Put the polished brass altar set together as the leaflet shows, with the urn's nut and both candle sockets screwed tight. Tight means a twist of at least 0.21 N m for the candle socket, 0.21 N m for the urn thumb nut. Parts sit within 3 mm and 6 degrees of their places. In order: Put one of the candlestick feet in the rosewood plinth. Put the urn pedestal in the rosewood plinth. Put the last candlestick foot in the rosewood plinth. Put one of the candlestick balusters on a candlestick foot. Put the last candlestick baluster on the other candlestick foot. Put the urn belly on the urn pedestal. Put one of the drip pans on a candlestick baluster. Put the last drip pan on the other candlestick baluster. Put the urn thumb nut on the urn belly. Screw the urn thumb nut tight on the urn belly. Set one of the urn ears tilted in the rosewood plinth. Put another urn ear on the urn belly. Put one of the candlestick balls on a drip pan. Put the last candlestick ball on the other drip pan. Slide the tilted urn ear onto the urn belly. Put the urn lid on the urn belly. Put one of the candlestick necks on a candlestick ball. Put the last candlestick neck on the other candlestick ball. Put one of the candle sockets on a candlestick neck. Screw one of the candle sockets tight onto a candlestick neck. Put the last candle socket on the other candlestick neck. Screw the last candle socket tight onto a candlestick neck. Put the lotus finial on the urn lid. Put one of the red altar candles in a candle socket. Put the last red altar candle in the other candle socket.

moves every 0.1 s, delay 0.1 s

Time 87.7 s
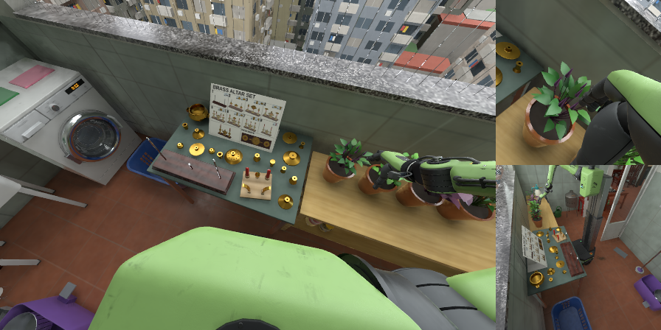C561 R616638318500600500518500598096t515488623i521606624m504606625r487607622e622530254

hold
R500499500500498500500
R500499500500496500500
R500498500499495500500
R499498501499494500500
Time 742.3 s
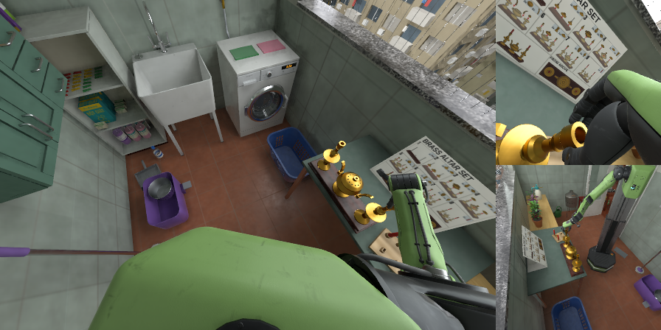C561 R650668295508596474598497522028t515526624i524569626m506569625r490541566e598612232

R499500501502509501500t501511497i499492498m500495498r500500499
R500500500506518501500t502526491i498484496m500487495r500500497
R501500499509528500500t505539481i497476492m499478490
R501499498511535500500t506539481m499478490r500500497
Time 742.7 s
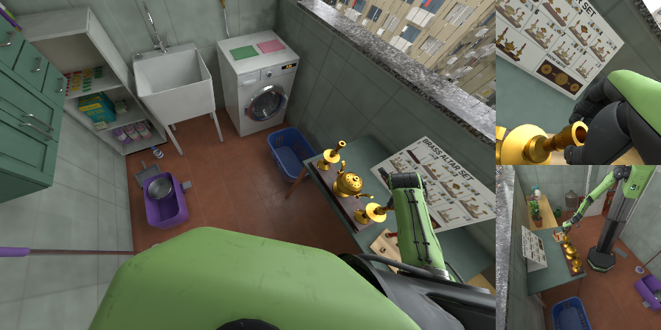C561 R650668295504598478600498506024t514529624i524568625m506568625r490541564e598612233

R500499498511539499500t506539481i497477492m499478490r500500497
R500499498510540497500
R500499497509540497500m501479491r500500497
R499499498507540496500r500501497
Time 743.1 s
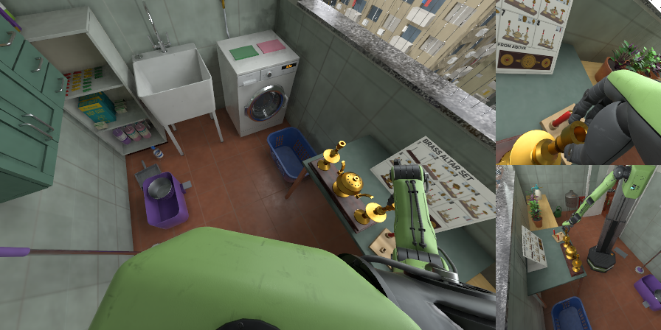C561 R651668295498600494588499452022t515529624i524567625m504567624r490541561e597612241

R499500498504540497500
R499500499502540498500t504534484i496481493m500483493r500500498
R499500500500535499500t501516496i498492498m500493498r500499500
R499500500499529499500t499500500i500501500m499500500r500499501
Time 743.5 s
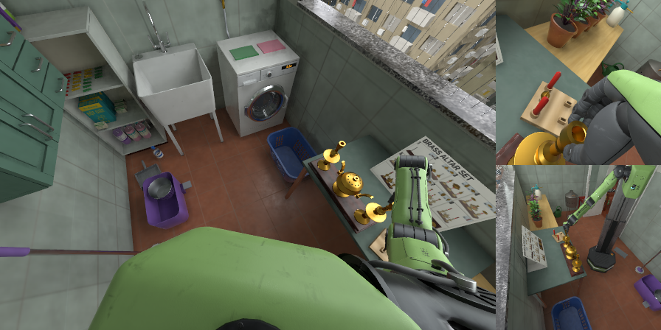C561 R651668294500600500547500412023t516529624i525567625m506567624r490541558e596609255

R498500500499519500500t500498500i500502500m499502500r500500502
R498500500500509500500t500498500i500503500m499503500
R499500499500497500500t500497500i500503500m500504500
R500499499501488500500t500493500i500505500m501506501r500500502
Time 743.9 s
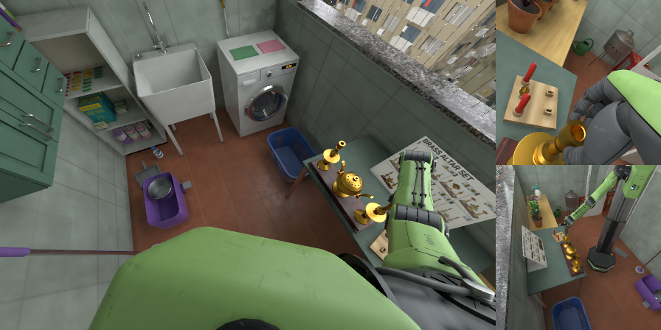C561 R650669295500600499526499403029t515526624i525571626m505569624r490541560e597604265

R501499499501473500500i499504500m501503501r500499504
R501500499501458501500t500496500i499501499r500499505
R500500499498449503500i499499500
R500500501494446504500t500501500m500499500r500500503
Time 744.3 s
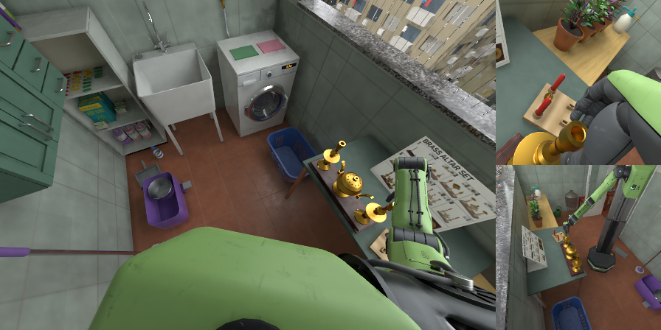C561 R651668294500600499566499425038t515520624i524574625m506573625r490540564e596610253

R500500503489445504500t500505500i500496500m500495500
R499501505486446504500i500494500
R498501505486452502500i500494500m500495500
R498501503488460500500t500503500i500495500m500495500
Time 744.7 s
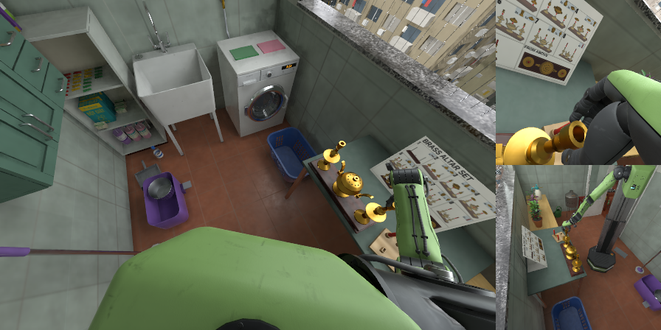C561 R651668295501598481600498493030t515524624i524570626m506569626r490540566e598612237

R498501502492475499500t500503501i500499500m501500500
Rt500503500
R499500501502506500500t500508498i499493498m500494498r500500499
R500500500505517501500t502524492i498484496m499485495r500500497
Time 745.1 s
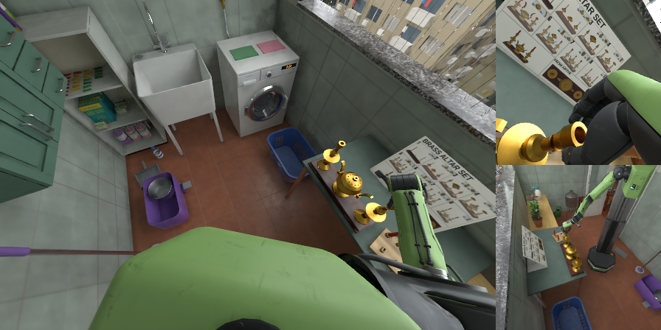C561 R651668295508596474597498523028t515526625i524569626m507569626r490540566e598612232

R501500499508526501500t504537483i497477492m499477490
R500500498511534500500t506540481i497477491m499477489r500500497
R499499498512538499500t506541480i496477491m499476489r500500497
R499499498511540498500
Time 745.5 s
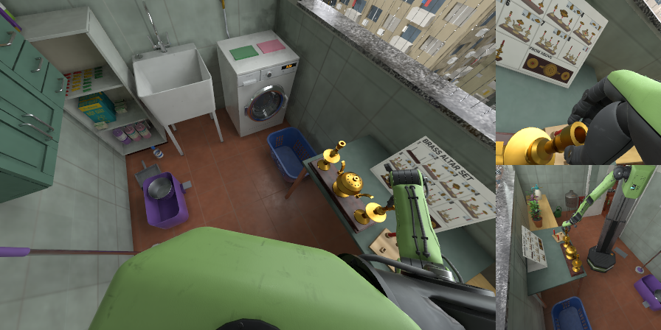C561 R651668295500599485598498482023t514528624i525566625m507567625r490540563e598612236

R499500498509541497500t507540480r500500497
R498500498507541497500r500501497
R498500498505541497500
R498500499502541498500t506539481m498478490r500501498
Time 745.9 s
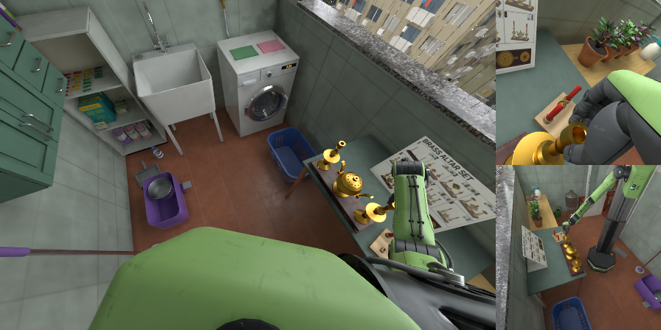C561 R651668295499600498573500431023t515528624i524566625m507567625r490541559e597612246

R498500500500537499500t502520494i499489497m499489497r500499500
R498500501499531499500t499500500i500501500m500500501r500499501
R498500500499522499500t499499500i500502500m500502500
R498500500500512499500t499497500i499503500m500503500
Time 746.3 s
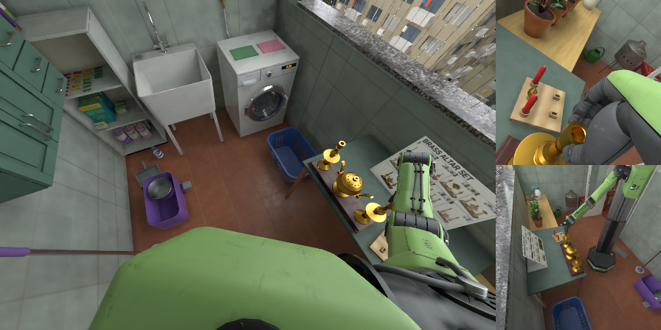C561 R651668295500600499532499405026t516527624i525568626m507568626r490540559e597606261

R498500500500501500500t499497499i499503499m500503499
R499500500500491500500t499492500i499506500m500506500r500500502
R500500499501476500500t500494500r500500504
R501500499501461501500t500497500i500503500m499502500r500500505
